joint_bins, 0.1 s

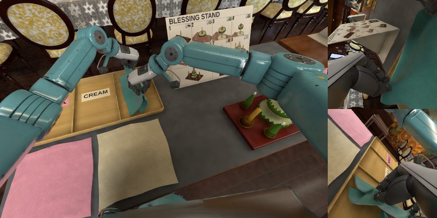R joints 84 21 -83 84 91 -47 -36, 538 33 96, 17 11 -98, 3 99 12, 0, tips 14 37 125, 21 52 126, 5 51 126. L joints 73 7 -43 49 59 -60 -65, 707 65 95, 43 9 -90, -20 98 0, 0, tips 16 -37 125, 23 -51 126, 4 -49 126. Torso joints 264. Base. Head -8 55. Camera 157 -10 507, 57 -8 -82, -14 -99 0

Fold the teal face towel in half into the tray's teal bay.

130 125 129 127 128 126 131 0 128 128 128 128 128 128 128 128 128 128 131 130 132 130 125 129 0 128 128 128 128 128 128 128 128 128 128 128 128 128 128 128
